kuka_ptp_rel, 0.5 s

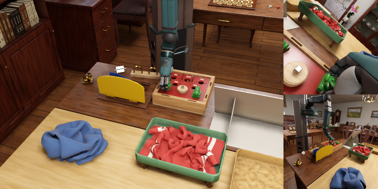R joints 39 81 106 -45 5, 422 -268 91, 4 3 -100, 74 -67 1, 34, tips 14 21 124, 21 70 125, 4 70 125. Torso joints 936. Base. Camera 1497 -763 972, -74 25 -62, 35 94 -5

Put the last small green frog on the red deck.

PTP_REL {A1 -0.03, A2 1.97, A3 -2.13, A4 0.16, A5 0.03}
GRIP(19.3)
